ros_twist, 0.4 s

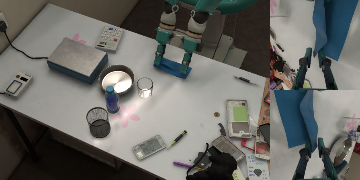R 565 -11 39, 59 2 -81, 81 2 59, 15. L 562 107 39, 59 1 -81, -81 -2 -59, 17. Camera 1524 437 1302, -50 -30 -81, -46 89 -5

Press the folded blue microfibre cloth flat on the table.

right_twist: {linear: {x: 0.005, y: 0.001, z: 0.005}, angular: {x: 0.00, y: 0.00, z: 0.00}}
right_gripper: {position: 0.020}
left_twist: {linear: {x: 0.006, y: 0.002, z: 0.003}, angular: {x: 0.00, y: 0.00, z: 0.00}}
left_gripper: {position: 0.020}
